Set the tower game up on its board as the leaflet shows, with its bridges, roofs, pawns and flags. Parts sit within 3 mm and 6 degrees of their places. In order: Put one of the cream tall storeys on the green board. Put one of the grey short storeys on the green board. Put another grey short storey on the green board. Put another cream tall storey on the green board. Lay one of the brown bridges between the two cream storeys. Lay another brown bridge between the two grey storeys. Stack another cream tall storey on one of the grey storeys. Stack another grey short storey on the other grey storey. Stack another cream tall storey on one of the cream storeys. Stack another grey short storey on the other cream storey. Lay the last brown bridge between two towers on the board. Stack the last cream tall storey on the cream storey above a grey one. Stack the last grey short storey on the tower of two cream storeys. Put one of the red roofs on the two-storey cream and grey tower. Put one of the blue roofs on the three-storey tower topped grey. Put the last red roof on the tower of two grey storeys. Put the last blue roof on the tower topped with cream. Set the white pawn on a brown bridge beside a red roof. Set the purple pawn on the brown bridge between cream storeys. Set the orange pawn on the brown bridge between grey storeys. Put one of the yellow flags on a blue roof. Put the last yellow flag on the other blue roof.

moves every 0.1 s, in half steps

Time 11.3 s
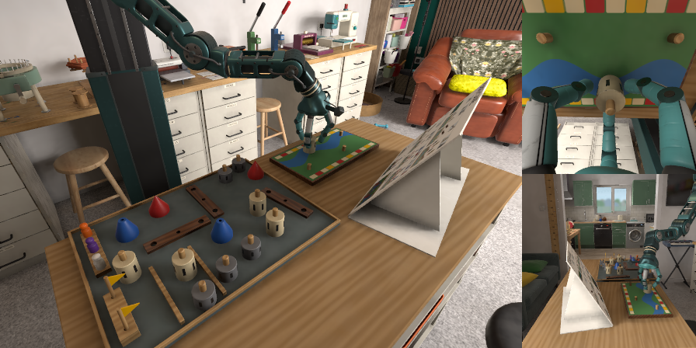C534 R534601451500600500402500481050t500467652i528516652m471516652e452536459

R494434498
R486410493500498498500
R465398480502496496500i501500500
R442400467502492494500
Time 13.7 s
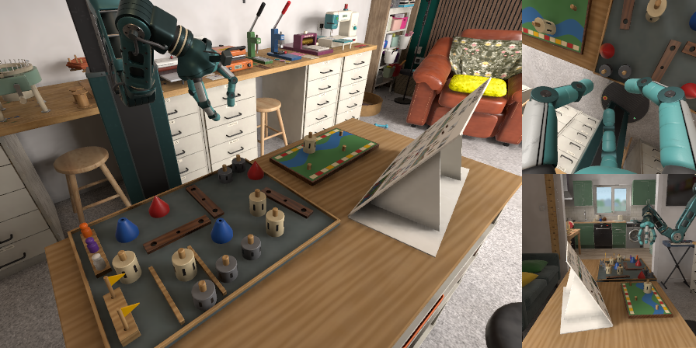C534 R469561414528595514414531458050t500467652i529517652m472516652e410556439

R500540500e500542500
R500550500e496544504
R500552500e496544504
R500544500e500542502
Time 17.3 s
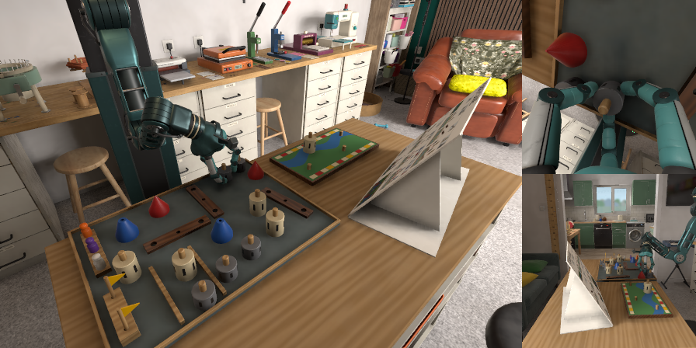C534 R469607414528595514414531458035t500475652i523513652m478513652e406592446

R508448506500502500500
R521428515m512493495
R548426534500502500500
R577436552500502500500
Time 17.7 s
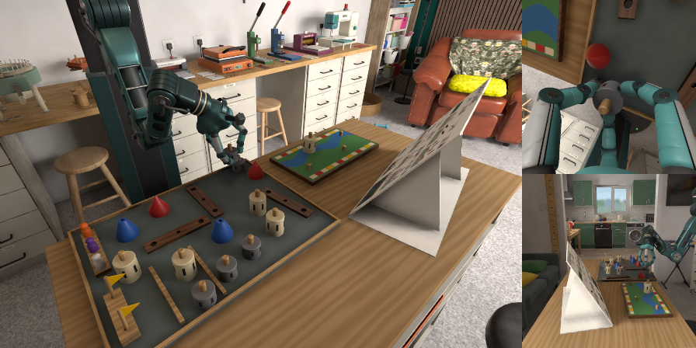C534 R476593419528595513414531460035t500475652i523513652m478513652e412589441

R595450564500504500500
R601462567
R603472569500504498500
R603478569500504498500
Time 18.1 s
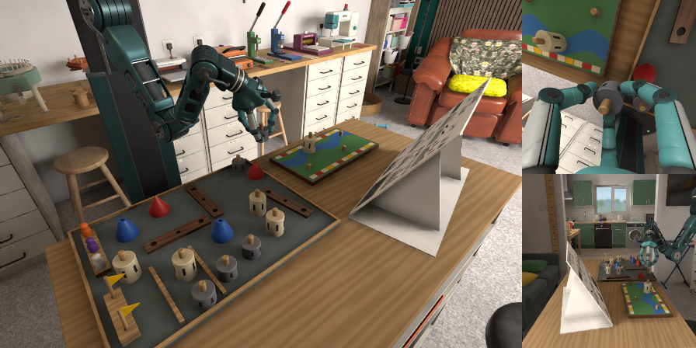C534 R498585433528595512413530462035t500475652i523513652m478513652e427584444

R605484569500504498500
R607490571500506498500
R606496573
R603500571500504498500
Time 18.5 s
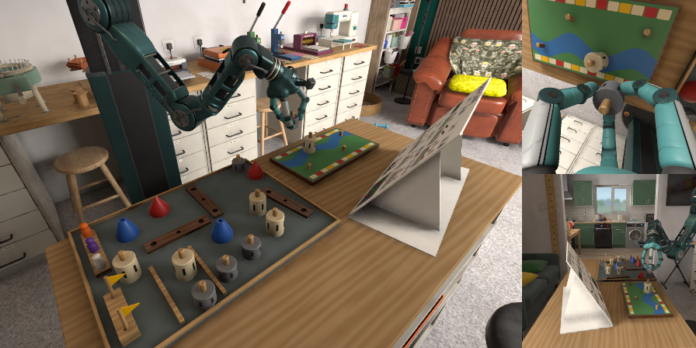C534 R520583449528595511412530465035t500475652i523513652m478513652e440578451

R605506571500504498500
R606510573500504498500
R605516571500506498500
R605520569
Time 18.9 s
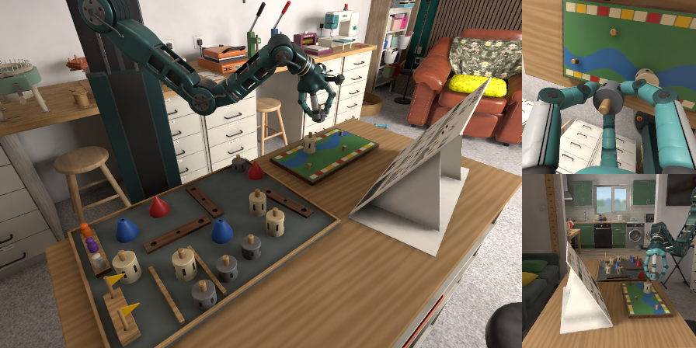C534 R543585465528595511410530468035t500475652i523513652m478513652e452569460

R603528567500504498500
R599538563500504496500
R580550550500504496500
R558558535
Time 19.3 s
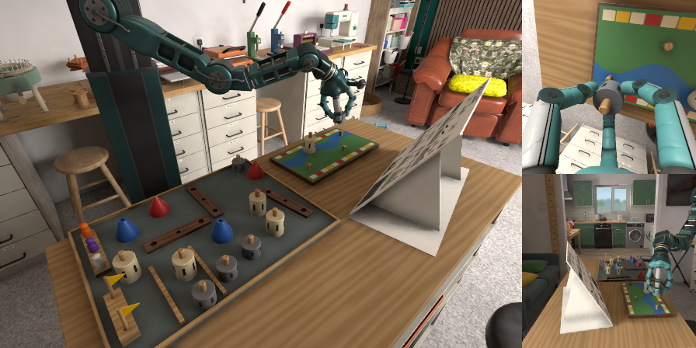C534 R562594477529595510410530470035t500475652i523513652m478513652e463555467

R531550517500502498500
R510534504
R500520496
R498512496t500506498i491495497m508496497
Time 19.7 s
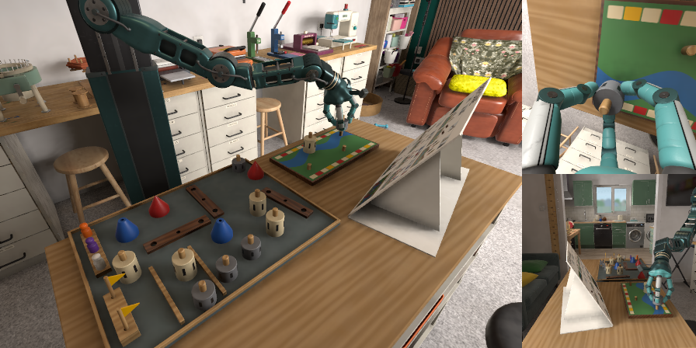C534 R565600479529595510410531470035t500475652i523513652m478513652e466551469

Rm508496497
Rm508496497
Rm508496497
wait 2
R502500500496500504500
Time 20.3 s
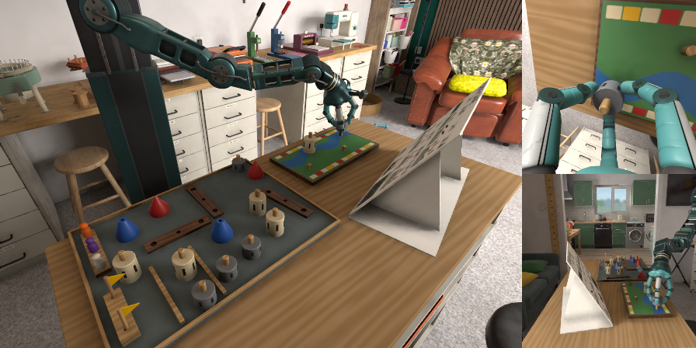C534 R565600479530595510410531470036t500474652i523513652m478513652e466552469

R502502500496500506500
R502504502498500504500i490495496m509496497
R500508500
R500508500
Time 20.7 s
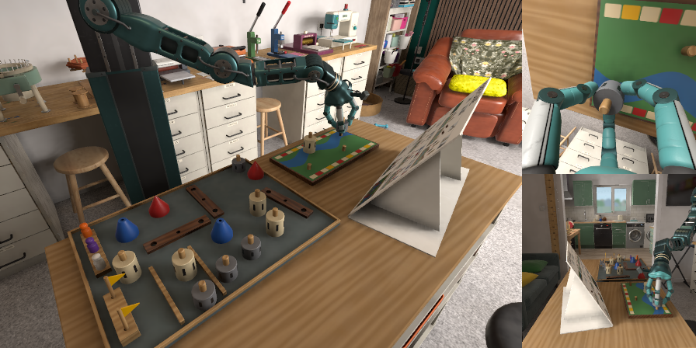C534 R565602479527596508409528470036t500474652i523513652m478513652e468548469

R498508500
R498508500
R500508500
R500510500
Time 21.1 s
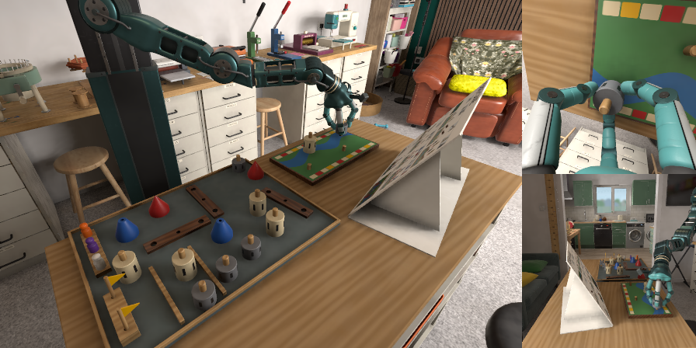C534 R565604479527596508409528470036t500474652i523513652m478513652e467548469

R500510500
R500510500
R500508498
R500510500
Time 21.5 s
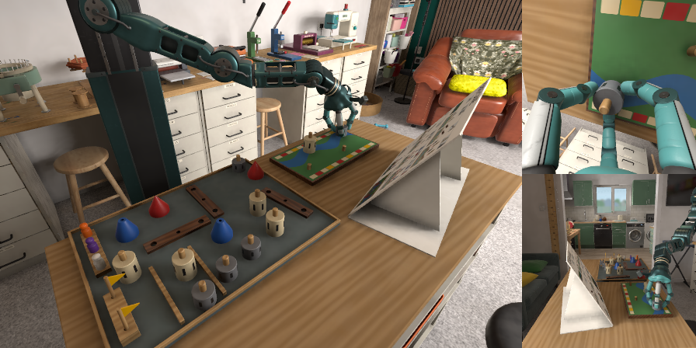C534 R565606479527596508409528470036t500474652i523513652m478513652e468547469

R500510500
R500510500
R498512500
R500500500t500509497i489494496m511495496
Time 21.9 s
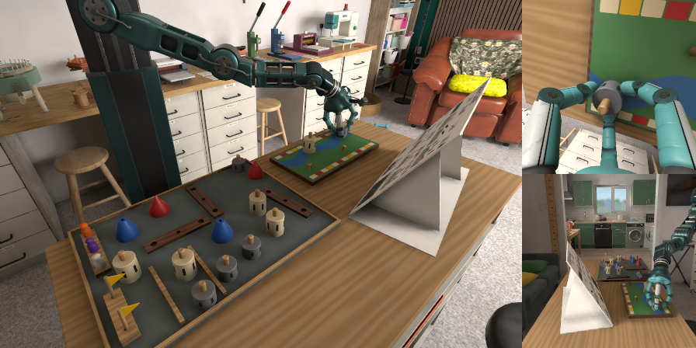C534 R565607479527596508409529470035t500474652i523513652m478513652e468546469

Ri488493495m512494495
Rm512494495
Rm512494495
hold
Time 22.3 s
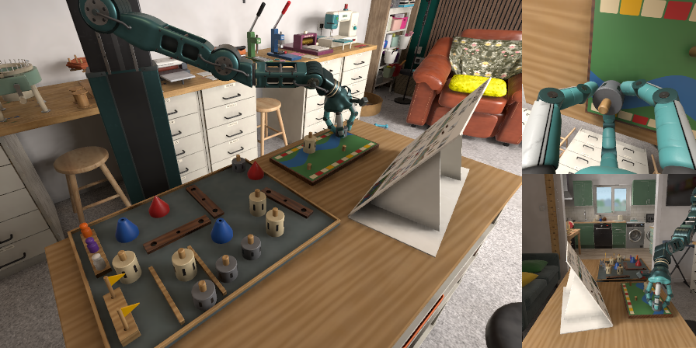C534 R565606479527596508409528470035t500474652i523513652m478512652e468546469

hold
Rt500508497i490494496m510495496
Rt500503499i496497499m504498499
Rt500499500i501500500m499500500
Rt500499500
Rt500498500i502501500m498501500
